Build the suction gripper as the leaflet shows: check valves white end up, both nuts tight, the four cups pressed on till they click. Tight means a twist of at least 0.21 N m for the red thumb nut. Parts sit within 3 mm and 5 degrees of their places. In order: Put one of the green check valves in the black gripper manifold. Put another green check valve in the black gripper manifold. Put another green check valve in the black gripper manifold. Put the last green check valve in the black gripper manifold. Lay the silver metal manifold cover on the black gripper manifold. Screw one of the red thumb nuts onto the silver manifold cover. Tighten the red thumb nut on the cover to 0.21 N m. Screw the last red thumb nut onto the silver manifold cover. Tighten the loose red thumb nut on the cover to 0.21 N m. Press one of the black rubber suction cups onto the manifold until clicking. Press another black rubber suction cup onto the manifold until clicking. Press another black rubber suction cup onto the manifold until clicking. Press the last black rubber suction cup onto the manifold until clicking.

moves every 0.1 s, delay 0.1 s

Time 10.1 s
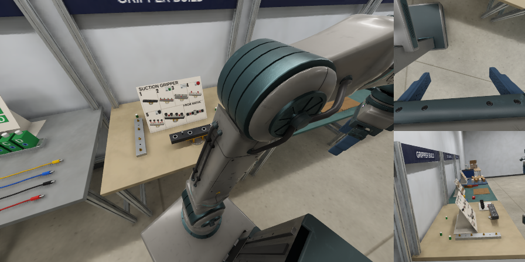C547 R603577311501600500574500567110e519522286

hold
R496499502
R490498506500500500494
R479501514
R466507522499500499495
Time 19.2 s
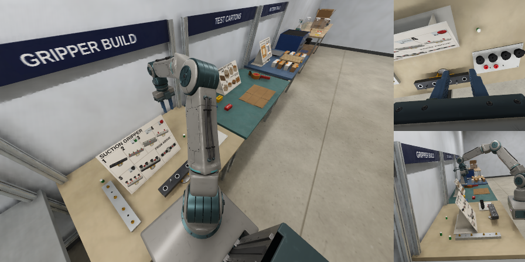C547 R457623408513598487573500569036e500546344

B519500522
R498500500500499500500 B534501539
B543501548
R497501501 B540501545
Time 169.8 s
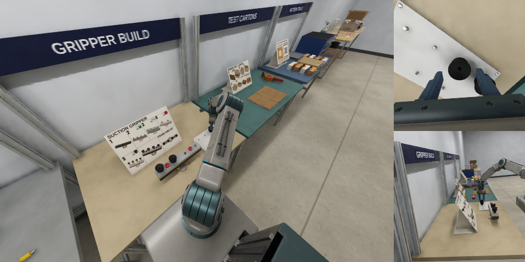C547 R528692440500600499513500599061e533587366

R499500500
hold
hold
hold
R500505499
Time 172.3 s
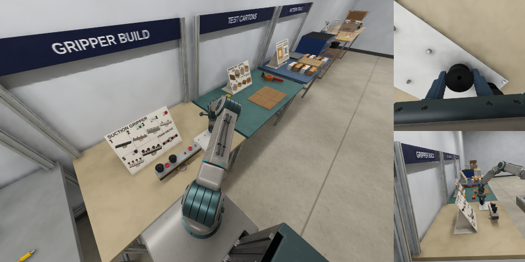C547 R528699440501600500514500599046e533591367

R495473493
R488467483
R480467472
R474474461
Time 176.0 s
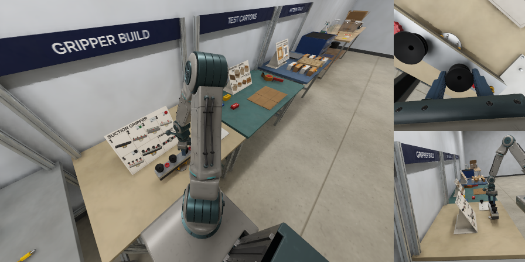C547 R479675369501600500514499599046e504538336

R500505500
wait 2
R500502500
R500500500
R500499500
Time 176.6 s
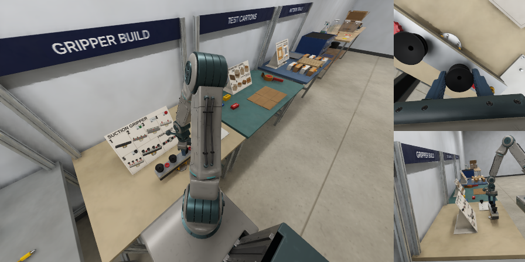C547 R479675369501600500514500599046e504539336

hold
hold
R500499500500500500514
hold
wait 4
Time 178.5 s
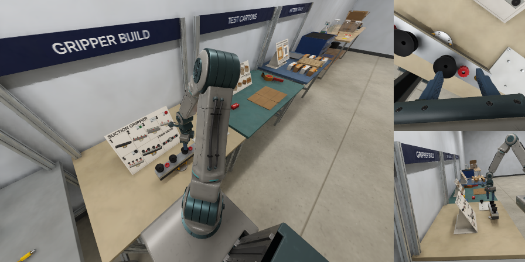C547 R484666378501600501522499597060e510536333

R526502548500522500500
R527503547500520500500
R529503547500520500500
R529504546501521500500
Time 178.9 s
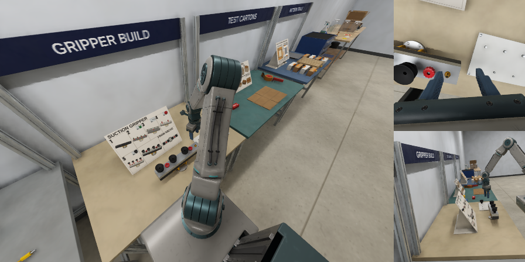C547 R496666397501600499552500585060e515543341

R529506545501522500505
R529509544500522499500
R530511544500521499496
R531514542501520500500
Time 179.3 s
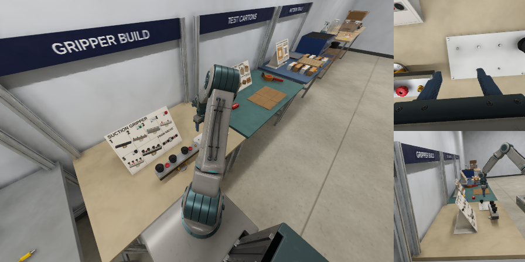C547 R508668416500600499576500565065e518553350

R533515540501519500500
R534518537501519500500
R534521536500520500500
R535523535500521500500e512545521
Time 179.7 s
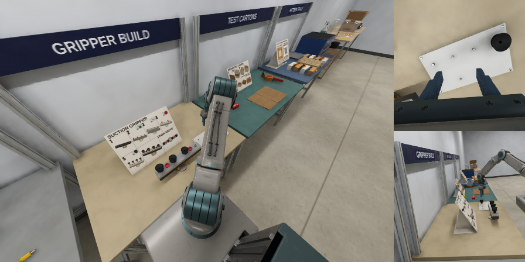C547 R523676434500600499593500538062e522571362

R535525534501522499500e512549520
R534525533501520499500e511554518
R530524530501516500500e506556516
R519522520501509500500e503544511
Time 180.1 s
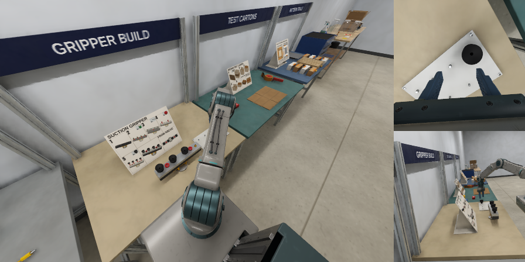C547 R536685447500600499599500512062e526588369

R508518509
R502509502
hold
R500500500
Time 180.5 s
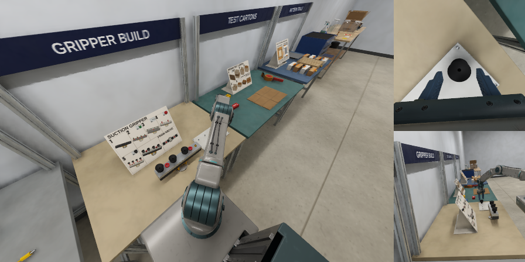C547 R542692452500600499600500504062e527600372

hold
hold
hold
R500505499
R500510499
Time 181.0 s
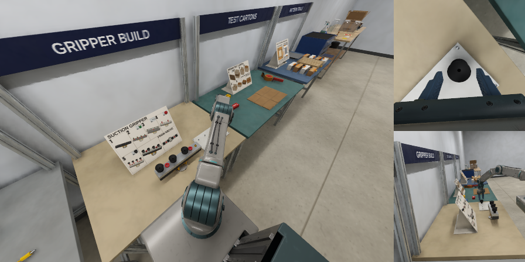C547 R542692452500600500600500504062e527600372

R500515499
R500516500
R500514500
R499510500
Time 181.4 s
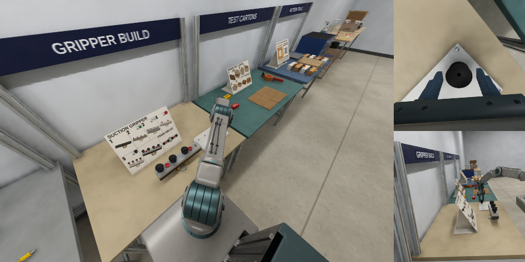C547 R542698451500600500600500504062e527604372

hold
R500501500
R500500500500500500460
R500500500500500500460
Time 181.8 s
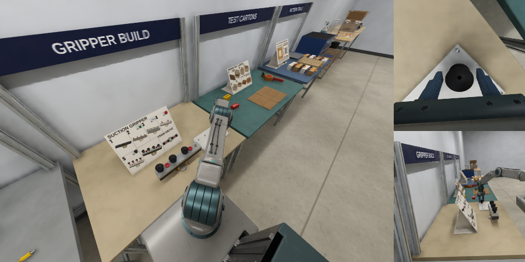C547 R541700452500600500600500504062e527606372

R500500500500500500460
R500500500500500500490
R500500500500500500490
R500500500500500500490
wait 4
R500492499
R498485497
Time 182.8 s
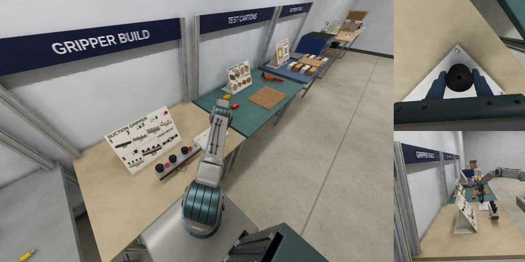C547 R541700452500600500600500504046e527606372

R491479486
R483479473
R476477463
R472479457
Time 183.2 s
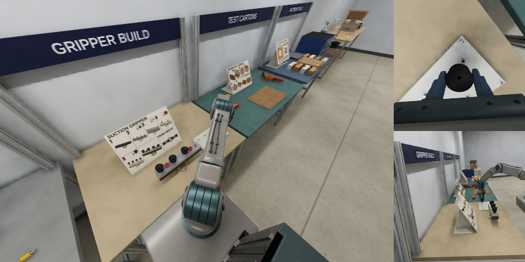C547 R538693446500600500600500504046e526592370

R471480455
R471481455
R471481455
R471481455
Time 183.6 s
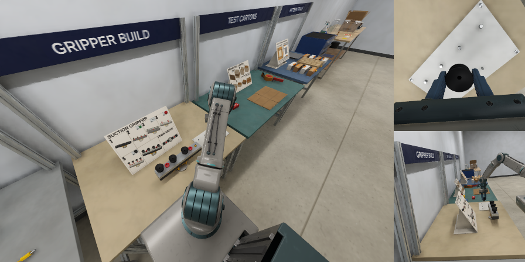C547 R525683426501600500600499504046e520564359

R471480456
R472480457
R471481457
R471482456e487470473
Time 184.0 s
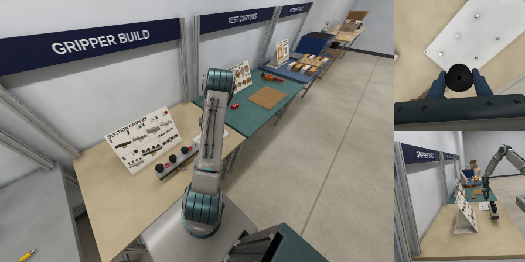C547 R513675408501600500600499504046e513549348

R471482456
R471482457
R473486461
R478493468
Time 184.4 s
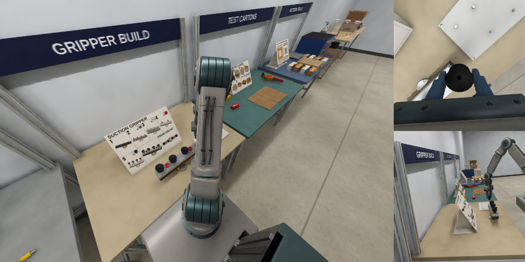C547 R501668390500600500600500504046e506539336

R488504482
R496511494
R499510500
hold
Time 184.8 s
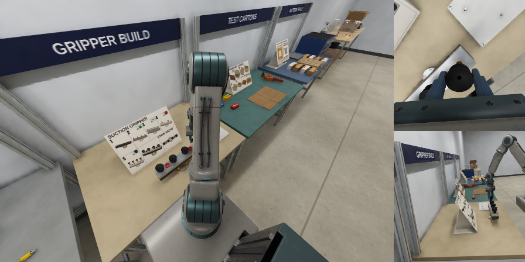C547 R496670383500600500600500504046e504538335

hold
hold
R501503500
R501505500
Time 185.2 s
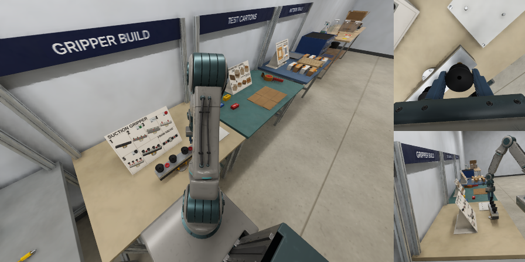C547 R496671384500600500600500504046e504539336

R500507500
R500506501
R500504500
hold
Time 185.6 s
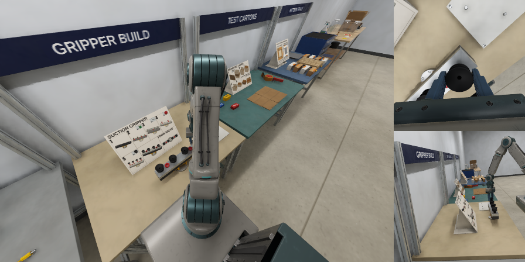C547 R496673384500600500600500504046e504540338

R500501499
hold
hold
R500503500
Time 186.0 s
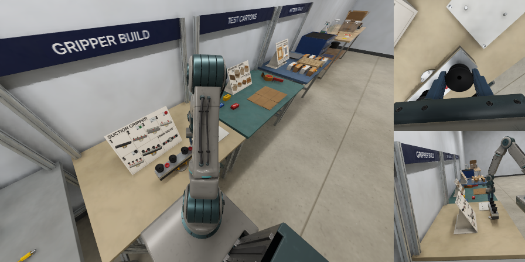C547 R496673384500600500600500504046e504540338

R500505500
R500507500
R500506500
R500505499
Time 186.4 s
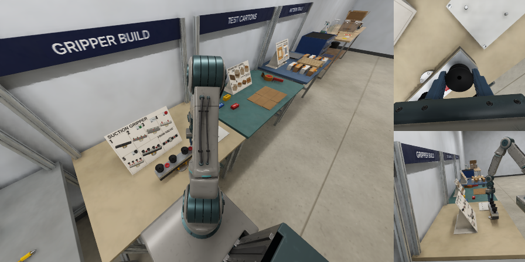C547 R496675384500600500600500504046e504541340

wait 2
R500502499
R500500499
R500499499
hold
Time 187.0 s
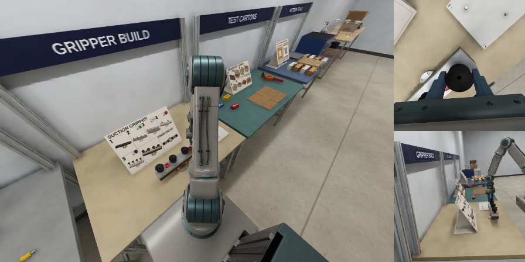C547 R496675384500600500600500504046e504541339

hold
R500499499500500500514
hold
hold
hold
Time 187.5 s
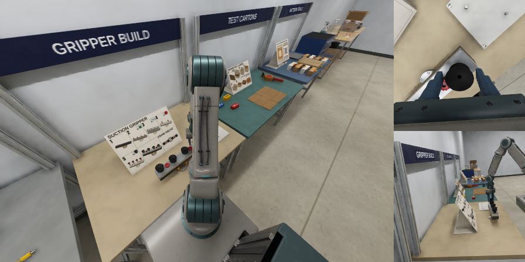C547 R496675384500600500600500504060e504541339

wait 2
R500493500
R499485499
R495474494
R490466488500497500507
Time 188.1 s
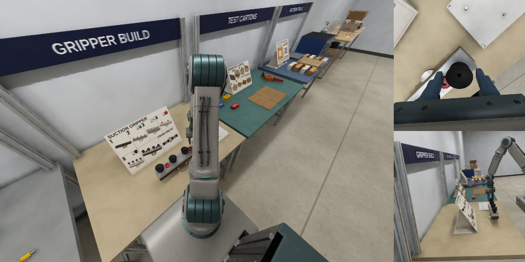C547 R496672383500600500600500504060e504539337

R485461480500485500500
R482461474500472500506
R481463471499468500500
R480464471499470500506
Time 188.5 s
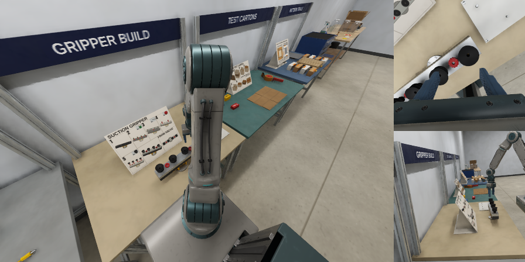C547 R490657376500600500597500524074e503530322

R479465471499470500500
R481468473499472500500
R486478480500482500500
R491490488500493500500
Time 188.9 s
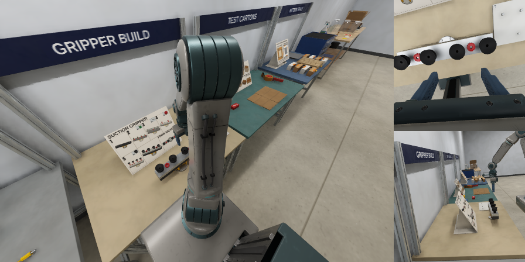C547 R482642365501600500578499562080e502524304

R495497494
R498500498499500500500
R500500500
hold
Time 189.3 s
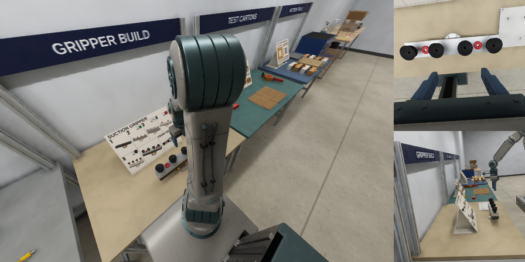C547 R480639361501600500574499567080e501523299

hold
hold
hold
hold
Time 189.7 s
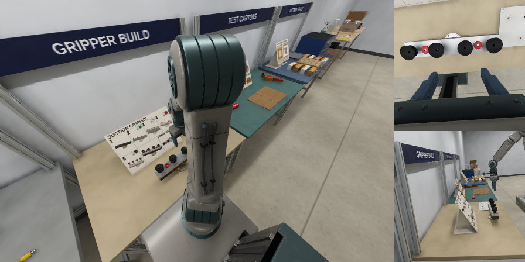C547 R480639361501600500574500567080e501523299

hold
hold
hold
hold
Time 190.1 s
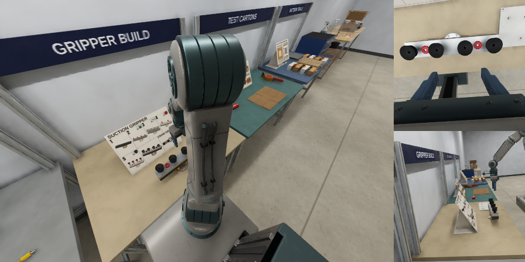C547 R480640361501600500574500567080e501523299

done
